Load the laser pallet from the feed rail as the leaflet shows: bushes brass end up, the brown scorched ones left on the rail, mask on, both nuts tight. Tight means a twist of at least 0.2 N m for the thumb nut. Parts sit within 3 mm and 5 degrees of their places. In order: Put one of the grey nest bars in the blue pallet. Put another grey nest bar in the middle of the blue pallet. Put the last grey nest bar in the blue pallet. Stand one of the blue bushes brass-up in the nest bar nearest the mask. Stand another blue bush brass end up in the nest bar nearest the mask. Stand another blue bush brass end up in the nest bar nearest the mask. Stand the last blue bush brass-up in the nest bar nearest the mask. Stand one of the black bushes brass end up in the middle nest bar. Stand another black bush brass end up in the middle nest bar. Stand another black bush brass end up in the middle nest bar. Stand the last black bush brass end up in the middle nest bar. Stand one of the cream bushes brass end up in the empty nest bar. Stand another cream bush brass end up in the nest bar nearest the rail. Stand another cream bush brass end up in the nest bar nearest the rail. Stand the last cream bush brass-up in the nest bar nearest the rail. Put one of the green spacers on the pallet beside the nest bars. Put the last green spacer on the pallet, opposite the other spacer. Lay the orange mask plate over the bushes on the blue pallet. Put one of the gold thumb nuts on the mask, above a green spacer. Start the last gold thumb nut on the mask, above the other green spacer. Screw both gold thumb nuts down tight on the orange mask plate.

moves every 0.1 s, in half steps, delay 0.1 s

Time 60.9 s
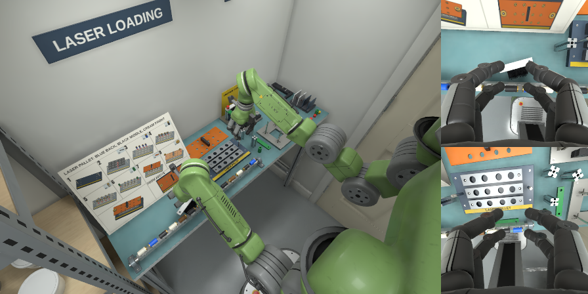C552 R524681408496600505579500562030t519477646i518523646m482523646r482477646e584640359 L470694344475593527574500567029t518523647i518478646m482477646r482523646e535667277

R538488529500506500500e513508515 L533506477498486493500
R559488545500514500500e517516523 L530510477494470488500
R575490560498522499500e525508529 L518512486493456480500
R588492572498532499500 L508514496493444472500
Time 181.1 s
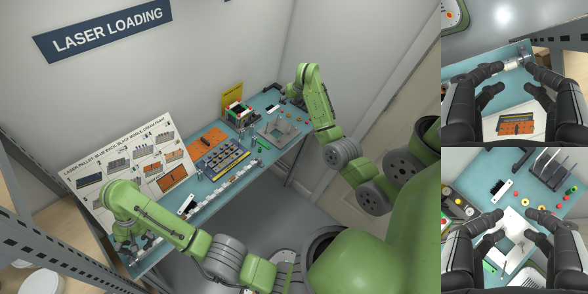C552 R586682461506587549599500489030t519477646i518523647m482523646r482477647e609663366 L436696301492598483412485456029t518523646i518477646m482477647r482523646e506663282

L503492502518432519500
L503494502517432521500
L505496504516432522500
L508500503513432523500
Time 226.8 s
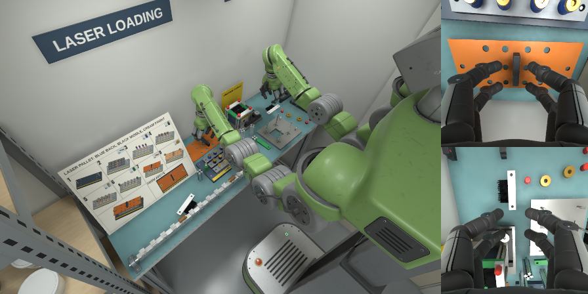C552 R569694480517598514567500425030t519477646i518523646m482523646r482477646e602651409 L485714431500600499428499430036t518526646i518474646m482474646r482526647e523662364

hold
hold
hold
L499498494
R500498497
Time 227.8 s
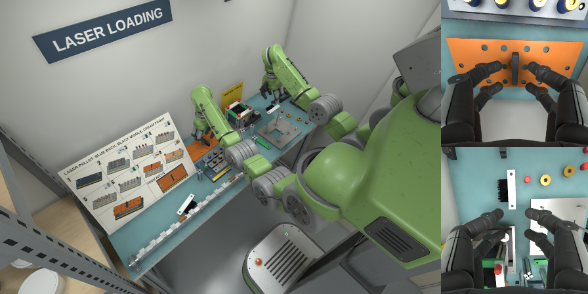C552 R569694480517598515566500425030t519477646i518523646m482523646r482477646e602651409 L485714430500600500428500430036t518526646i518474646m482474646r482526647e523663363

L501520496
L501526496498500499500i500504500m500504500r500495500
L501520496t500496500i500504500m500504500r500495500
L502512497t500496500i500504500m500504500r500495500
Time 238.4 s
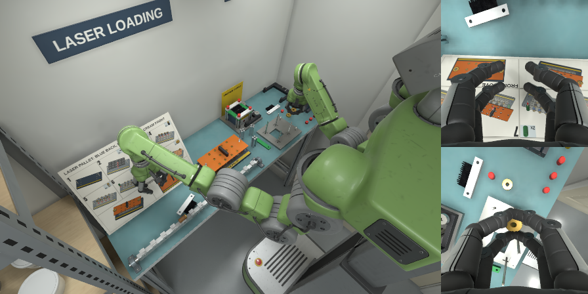C552 R591695457512595528593499464000t519495646i518502645m482503645r482497646e623668383 L441694354501600499426500433029t518523646i518477647m482477646r482523647e509650324

R397486427519486492500m500483491
R393494429514490495500
R392500430507494498500 L503498500
R392506430503498500500
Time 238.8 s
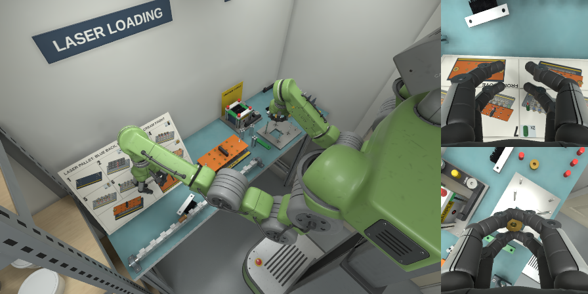C552 R568692441515590542596497472000t519495646i518502645m482503645r482497646e618669376 L441694354501600499426500433029t518523646i518477647m482477646r482523647e509650324

R394508432500502500500
R394510432494506501500
R394512432490508503500
R394512434488508506500
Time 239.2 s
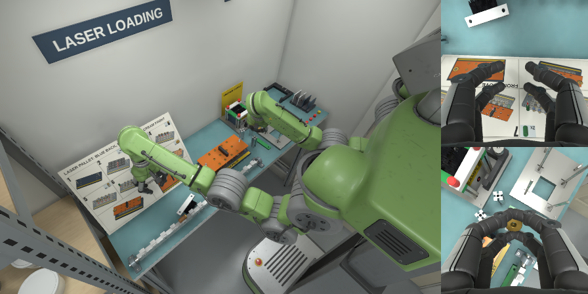C552 R544694426517590541595496470000t519495646i518502645m482503645r482497646e604665377 L441694354501600499426500433029t518523646i518477647m482477646r482523647e509650324

R394512434486510509500e419468501
R395510433483512509500
R398510432479514511500
R400510434476514515500e425472503 Le497504500
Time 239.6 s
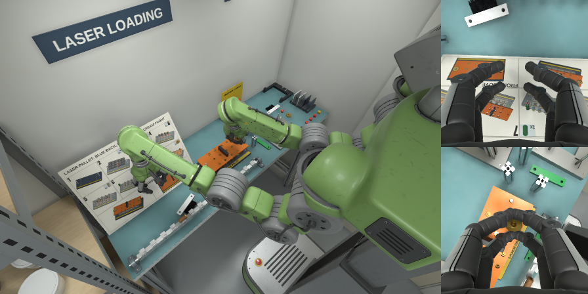C552 R520697411517594529592496462000t519495646i518502645m482503645r482497646e585658377 L441694354501600499426500433029t518523646i518477647m482477646r482523647e509649324

R401506435477516517500
R409506438475516519500
R420508444475514519500
R435510453479512517500
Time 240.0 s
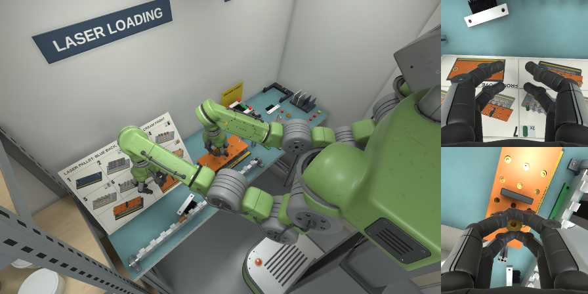C552 R498699396509599511587497452000t519495646i518501644m482503645r482497646e569653377 L441694354501600499426500433029t518523646i518477647m482477646r482523647e509650324

R451514465483512515500
R471518478488508513500
R486518489493504510500
R495510496
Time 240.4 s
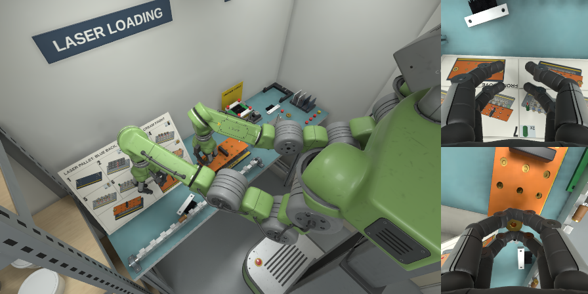C552 R488703389502600501584499446000t519495646i518501644m482503645r482497646e563655377 L441694354501600499426500433029t518523646i518477647m482477646r482523647e509650324

hold
R504498501
Ri500484492
hold
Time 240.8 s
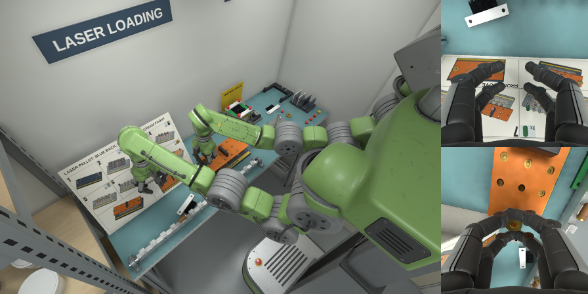C552 R487704389500600500584500445000t519494646i518501644m482503645r482497646e563656377 L441694354501600499426500433029t518523646i518477647m482477646r482523647e509650324

R506502499500500503500
R507506500502500504500t499513493
R507510500i500484491
R504508501
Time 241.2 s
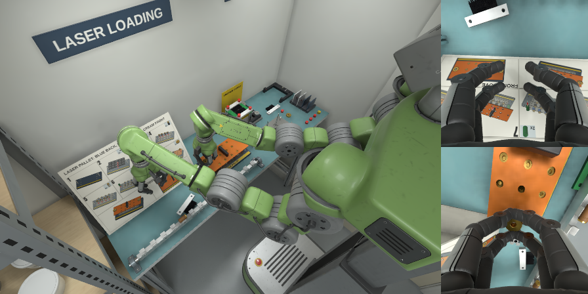C552 R488705389499600501584502445000t519494646i518501645m482503645r482497646e564658377 L441694354501600499426500433029t518523646i518477647m482477646r482523647e509650324

R504510501
R503510500
R504508501
R504504501
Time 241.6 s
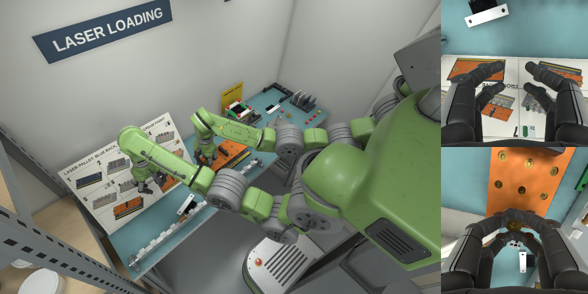C552 R488708389499600500584501445000t519495646i518501645m482503645r482497646e564659377 L441694354501600499426500433029t518523646i518477647m482477646r482523647e509650324

Rt500511495i500486493m500485492r500516492
Rt500512494i500485492m500483491r500517491
Ri500484491m500482490r500518490
Rt499513493
Rt499512494m500482491
Rt499506496i500492495m500490494r500510493
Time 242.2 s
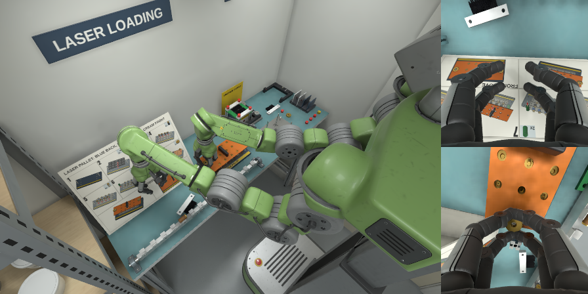C552 R488708389498600501584502445000t519495646i518502645m482503645r482497646e564660377 L441694354501600500426500433029t518523646i518477647m482477646r482523647e509650324

R504498501t499493499i500507500m500506499r500494499
R504496501t499485501i500518502m500516501r500483501
R503492502t499483502i500521503m500519502r500481502
R504486501i500520502m500516502r500482502
R506480499t500496500i500508501m500507501r500492501
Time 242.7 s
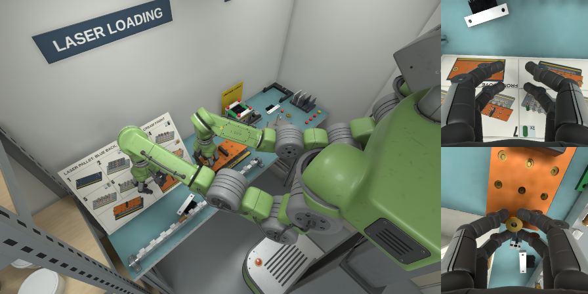C552 R488708389498600501584502445017t518482647i518515646m482515646r482485646e564659377 L441694354501600499426500433029t518523646i518477647m482477646r482523647e509650324

R510468500501496498500i500501500m500502500r500498500
R516456505504488498500t500501500m500499500r500501500
R532448517507476498500r500502500
R553446530509464494500
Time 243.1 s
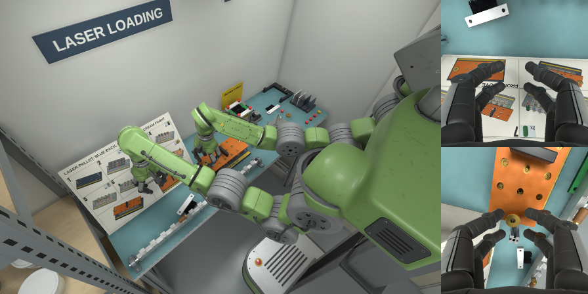C552 R490701390499600502586502449028t518478647i518522647m482522647r482478647e565657377 L441694354501600499426500433029t518523646i518477647m482477646r482523647e509650324

R570446543513454492500i500499500
R583452556516450492500
R591462569516452495500
R593470576517458498500
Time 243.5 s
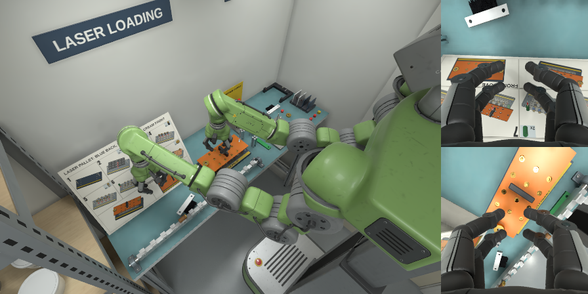C552 R503690399500599511598503479026t518479647i518521647m482521646r482479647e576653377 L441694354501600499426500433029t518523646i518477647m482477646r482523647e509649324

R593478586516466499500
R590484593513474500500
R588492599512484501500e555530524 Le499498502
R585498603508492503500
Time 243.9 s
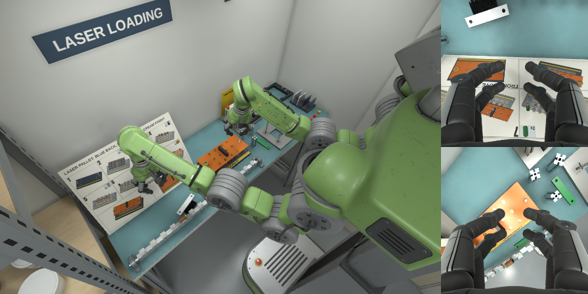C552 R523685418494597521600505506026t518479647i518521647m482521646r482479647e593655380 L441694354501600499426500433029t518523646i518477647m482477646r482523647e509649324

R582504603505496504500
R582506603505498504500
R584514601502500504500
R585518600500502503500
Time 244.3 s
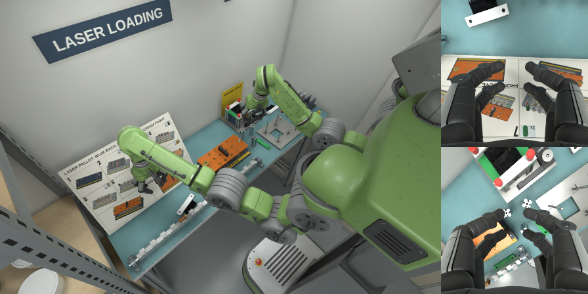C552 R540685441489596525599508511026t518479647i518521647m482521646r482479647e603661386 L441694354501600499426500433029t518523646i518477647m482477646r482523647e509649324

R589524595497500500500
R591528589494498501500
R595534583493492500500
R601542572489486494500
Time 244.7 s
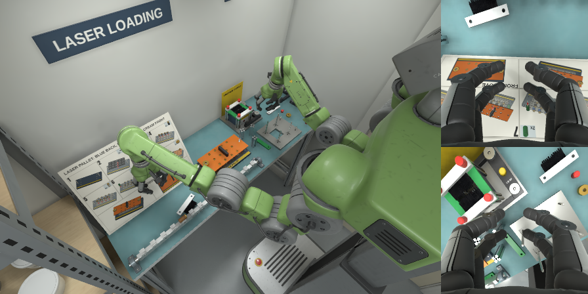C552 R559691462488597522599510511026t518479647i518521647m482521646r482479647e610664394 L441694354501600500426500433029t518523646i518477647m482477646r482523647e509649324

R604546559486480492500
R602552548486474489500
R593556533487470488500
R581558522488472486500
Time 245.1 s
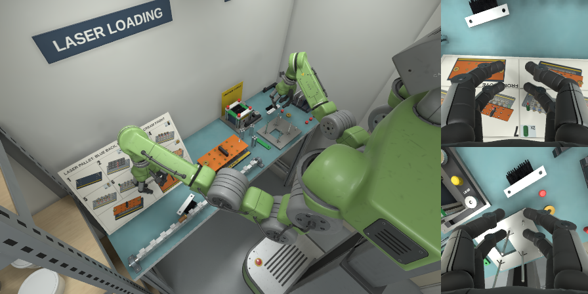C552 R581701475490599510596507525026t518479647i518521647m482521646r482479647e617663402 L441694354501600499426500433029t518523646i518477647m482477646r482523647e509649324

R564554511490476487500
R545548504493480490500
R527538501498488493500
R514528498500494497500
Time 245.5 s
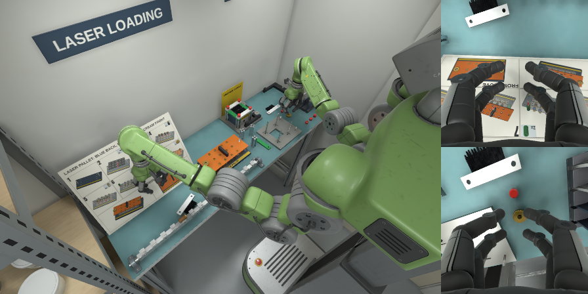C552 R596714479498600500590502543026t518479647i518521647m482521646r482479647e620663406 L441694354501600499426500433029t518523646i518477647m482477646r482523647e509649324

R506514499501498498500
hold
hold
hold
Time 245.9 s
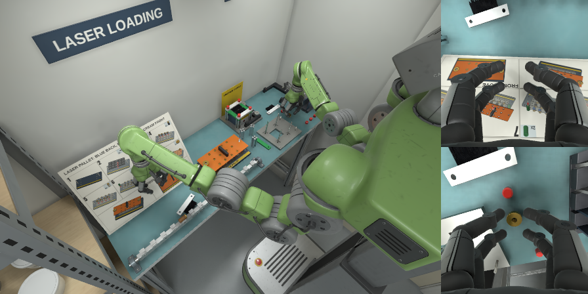C552 R598718479500600500589500545026t518479647i518521647m482521646r482479647e621665405 L441694354501600499426500433029t518523646i518477647m482477646r482523647e509649324

R500506497t500506500i500495500m500495500r500505500
R500516497
R502518497t500506500i500495500m500495500r500505500
R501512498t500506500i500495500m500495500r500505500
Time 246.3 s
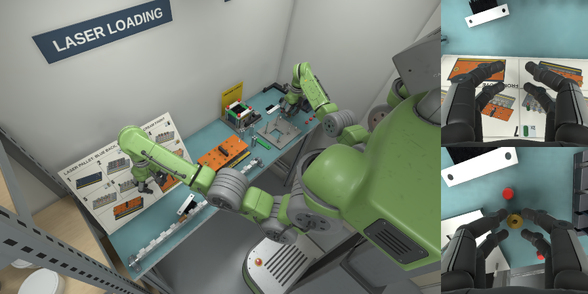C552 R597720478500600500589500545017t518484647i518517647m482517647r482483647e620666405 L441694354501600499426500433029t518523646i518477647m482477646r482523647e509649324

R501506498t500506500i500495500m500495500r500505500
R501502498t500506500i500495500m500495500r500505500
Rt500506500i500494500m500495500r500505500
Rt500506500i500494500m500495500r500505500
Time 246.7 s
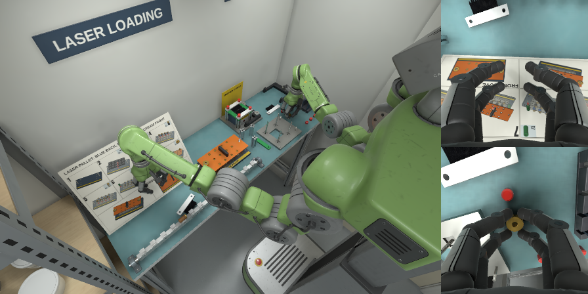C552 R597722478500600500589500545004t518491647i518512647m482512647r482488647e621667405 L441694354501600499426500433029t518523646i518477647m482477646r482523647e509649324

Ri500494500m500495500r500506500
Ri500495500m500495500r500505500
Rt500505498i500493497m500494498r500506498
R501492498t500508496i500488494m500489495r500511495
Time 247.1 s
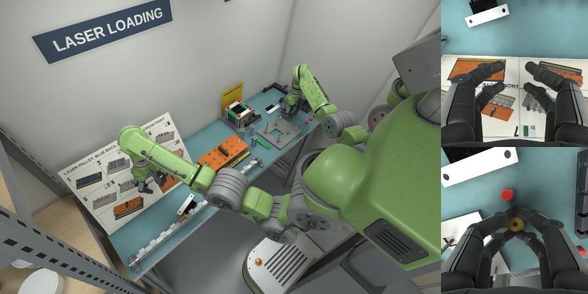C552 R597722478500600500589500545000t518494648i518508648m482508647r482493647e621667405 L441694354501600499426500433029t518523646i518477647m482477646r482523647e509649324

R501482498t500510494i500485492m500486493r500513493
R500468497t500510495i500486493m500487494
R496454495500498500500t500508496i500487494m500488494r500512494
R488434489503494502500e495478496
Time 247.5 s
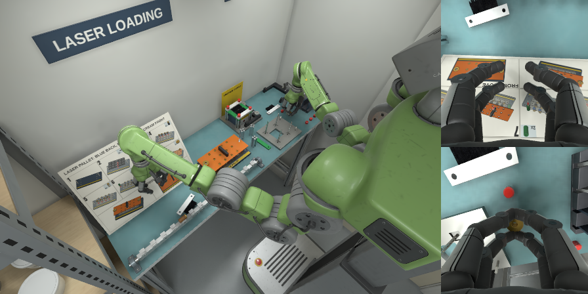C552 R597717478500600500589500545000t519498646i518504645m482503645r482497645e621665405 L441694354501600499426500433029t518523646i518477647m482477646r482523647e509649324

R476422479505490506500e496478489
R454418465507484510500t499509495i500486493m500488494r500512494
R435420453512478514500t499510495i500485492m500487493r500514493e490490470 Le499498502
R421434445515476517500t499512493i500483490m500484491r500516491
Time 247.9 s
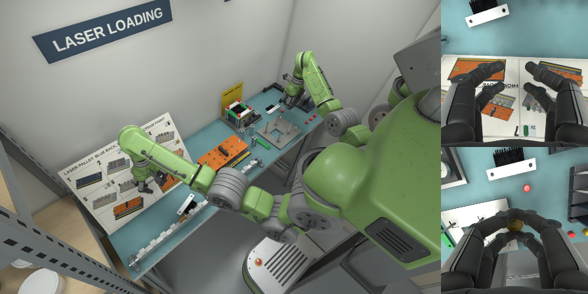C552 R589700473494600505584502554000t519497646i518503646m482503645r482497645e620661401 L441694354501600499426500433029t518523646i518477647m482477646r482523647e509649324

R414450442515478519500i500482490e487528468 Le499510502
R408464440515482519500
R403476439515486519500
R400488436514486518500r500517491
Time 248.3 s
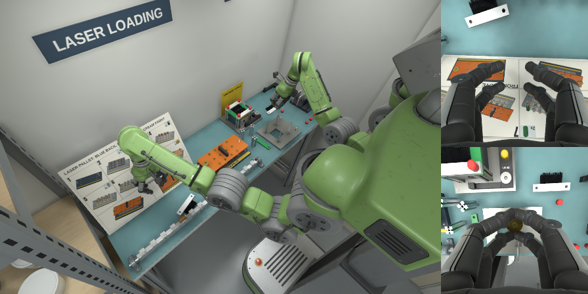C552 R569690461479596516575505567000t519497645i518503646m482503645r482497645e617665393 L441694354501600499426500433029t518523646i518477647m482477646r482523647e509649324

R401498435512484514500
R404506432505480506500
R409514428500476497500
R416522426492470487500
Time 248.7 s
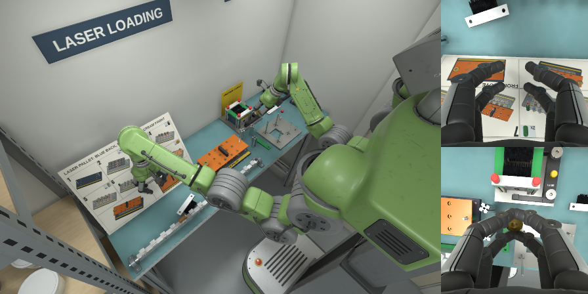C552 R547690446470594519564505576000t519497645i518503646m482503645r482497646e613671387 L441694354501600499426500433029t518523646i518477647m482477646r482523647e509649324

R425526427487466478500
R435530433486466472500
R449530441487468470500e444452505
R465530453492472474500 Le499506502
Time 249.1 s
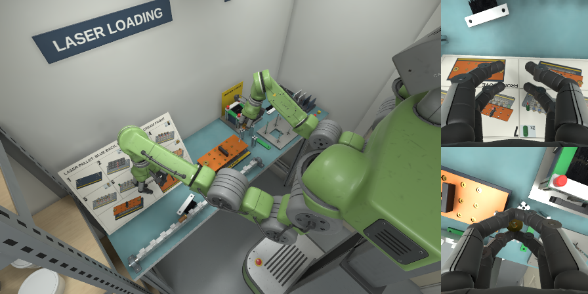C552 R531697431486599505545502590000t519497645i518503646m482503645r482496646e601665388 L441694354501600499426500433029t518523646i518477647m482477646r482523647e509649324

R477530465495478481500
R488530476495486486500
R496520489498494493500
R501512496t499508497i500488494m500490496r500512494
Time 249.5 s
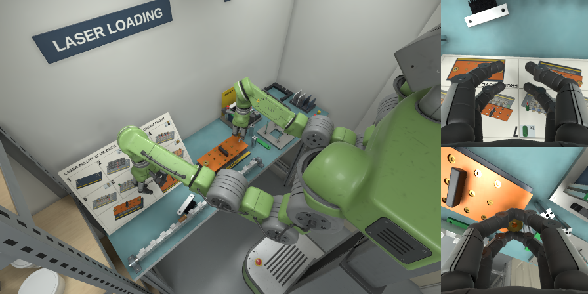C552 R526703424500600500531500595000t519497645i518503646m482502644r482496646e593659388 L441694354501600499426500433029t518523646i518477647m482477646r482523647e509650324

Rt499509496i500487493m500489495r500513493
Ri500488494m500490496r500512494
Rt499507497i500489495m500492496r500511495
Rt499508496i500488494m500491495r500512494
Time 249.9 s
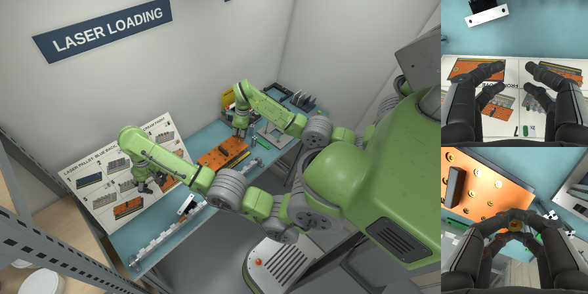C552 R526704423500600500531500595000t519498646i518504646m482502645r482496646e592660388 L441694354501600499426500433029t518523646i518477647m482477646r482523647e509650324

Rt499510496m500490495
Rt499506497i500491496m500493497r500509496
R504498501i500490495r500509495
Rt499509496i500487494m500490495r500512494
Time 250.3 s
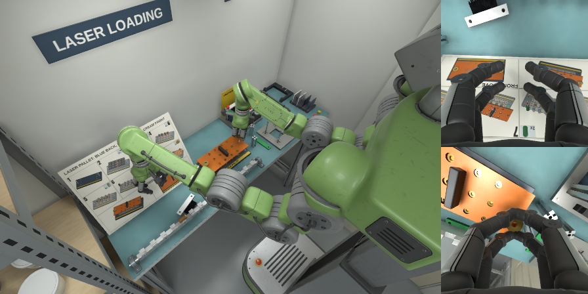C552 R526704423500600500531500595000t519498646i518504646m482503645r482496646e592660388 L441694354501600499426500433029t518523646i518477647m482477646r482523647e509650324

Rt499505497i500491496m500494497r500508496
Rm500493497
Rt499504498i500492497m500495498r500507497
R503500500t499507497i500489495m500491496r500510495
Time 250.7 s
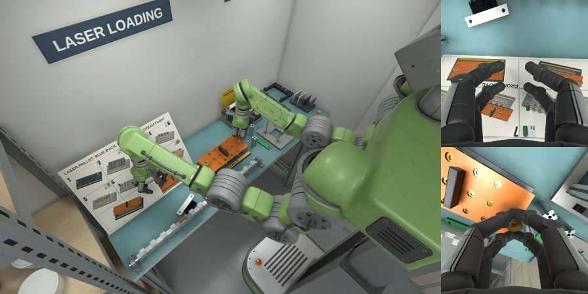C552 R526704424500600500531500595000t519497646i518504646m482502645r482496646e592660388 L441694354501600499426500433029t518523646i518477647m482477646r482523647e509650324

R503504500m500492496
R503508500t499505497i500493496m500495497r500507496e500502503
R503510500m500496498r500507497e502500501
R503510500t499506497i500490495m500493497r500509496e502500501
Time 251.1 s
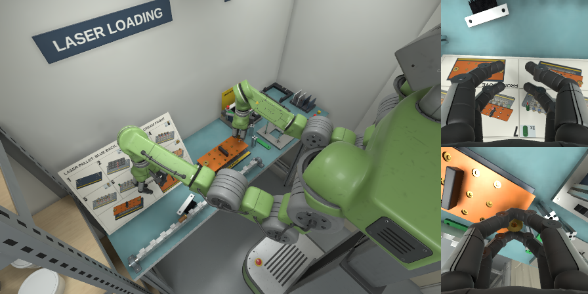C552 R526706424500600500531500595000t519498646i518504646m482503645r482496645e592660388 L441694354501600499426500433029t518523646i518477647m482477646r482523647e509650324

R503510500t499508496i500487494m500490495r500512494e502504501
R503508500500500503500e500506503
R503506500i500489495m500491496r500510495e500506503
R503504500i500488494m500491496r500511495e498502503
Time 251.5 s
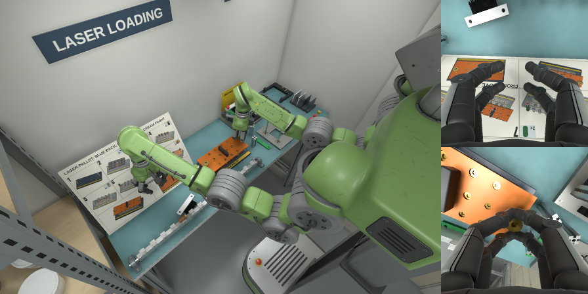C552 R526708423499600500531500595000t519497646i518503646m482503645r482497645e593661387 L441694354501600499426500433029t518523646i518477647m482477646r482523647e509650324

R502500501i500487493m500489495r500512494
Ri500488494m500491495r500511495
Rt499509495i500487493m500489494r500513493
Rt499511495i500484492m500486493r500515492
Rt500513493i500482490m500484491r500517490 L511496506500496500500t500499499i500502499m500502499r500497499
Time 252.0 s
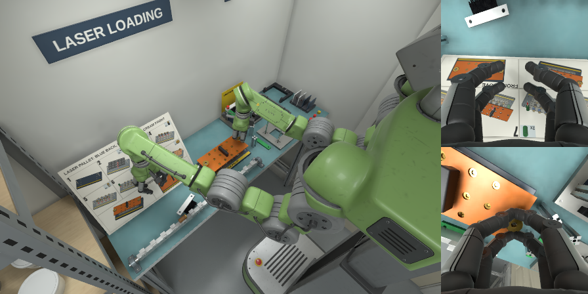C552 R526708424499600500531500595000t519497646i518503646m482503645r482496646e593661387 L441694354501600500426500433029t518523646i518477647m482477646r482523647e509650324

L527494518500490500500t500494498i500509497m500509497r500491497
Rt499512494i500483491m500486492r500516491 L538494529499478502500t500499500i500503500m500502500r500497500
Rt499513493i500482490m500485492r500518491 L546498535499462502500t500495499i500508498m500508498r500492498e526510512
Rt499511494i500484492m500486493r500516492 L548502536500448500500t500502502i500496502m500497502r500503502e526510512
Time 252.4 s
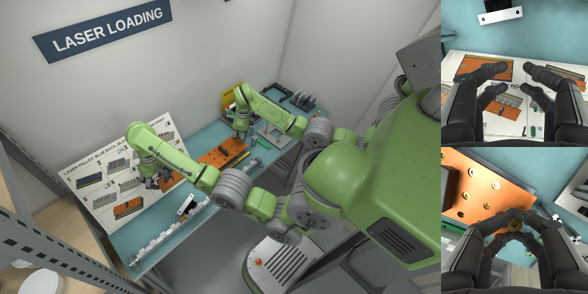C552 R526708424499600500531500595000t519497646i518503646m482502644r482496645e593661387 L447693359500600499435499424021t518520646i518482645m482482645r482518645e512651325

Rt499513493i500482490m500485492r500518490 L548504536500438500500t500502501e526512509
Rt499512494i500484492m500487493r500516491 L548506536500434500500
Rt499513493i500482490m500485492r500518490 L546506535498432499500t500501500
L545506534498432499500e519510512
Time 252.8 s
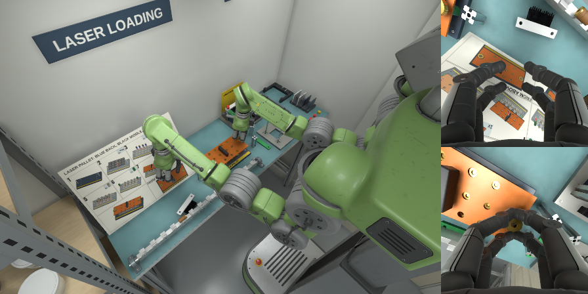C552 R526708424499600500531500595000t519497646i518503646m482502644r482496646e593661387 L457694367500600499478499403026t518521647i518479647m482480647r482520647e518654327

L546504532500432500500r500501500e521504509
L547502531501430498500e521506506
L549502532501430498500
Rt499511494i500484492m500486493r500516492 L547502534500430500500
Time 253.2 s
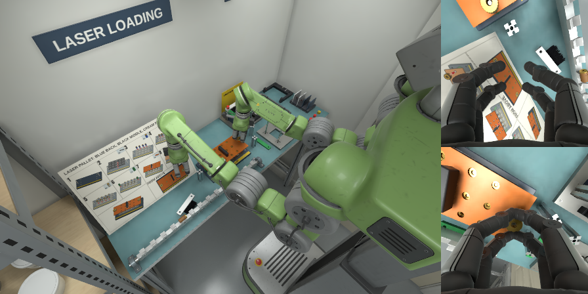C552 R526708424499600500531500595000t519497646i518503645m482502645r482496646e593661387 L467695374501600499530499405026t518521647i518479647m482479647r482521647e523657329

Rt499513494i500482491m500485492r500518491 L546502532500432500500e517512511
Rt499513493r500518490 L547502531501432498500e520506507
Ri500483490r500517490 L549502532501430498500e521504506
Rt499510494i500486492m500489494r500514492 L547506531500434500500e520506507
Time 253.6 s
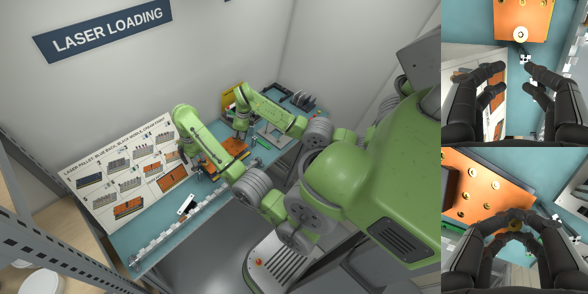C552 R526708424499600500531500595000t519497646i518503646m482502645r482496646e593661387 L477696381501600500574499433026t518521647i518479647m482479647r482521647e527659331

Rt499512494i500484491m500486493r500516491 L544508528499440502500e519510505
Rt499513494i500482491m500485492r500518491e499500502 L539514525500448500500e515518507
Ri500482491 L530520520502456501500
Rt499513493 L520526513500470500500e510520500
